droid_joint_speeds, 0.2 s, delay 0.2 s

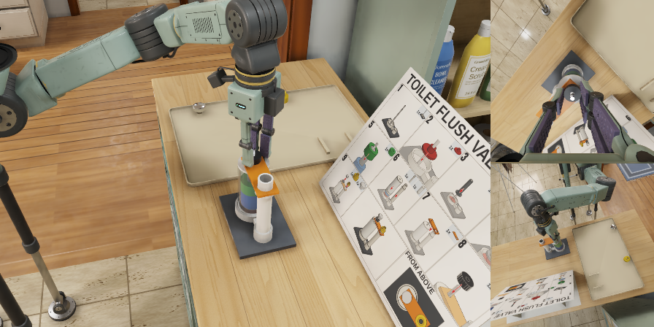R joints -4 109 71 71 77 113 153, 695 -316 1025, 0 -1 -100, 72 69 0, 27. Torso joints 578. Base. Camera 513 -931 1565, 19 72 -66, 97 -25 1

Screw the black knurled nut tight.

[-0.05, 0.10, 0.13, 0.03, -0.11, -0.11, -1.82, 0.65, 0.000, 0.000, 0.000, 0.00]
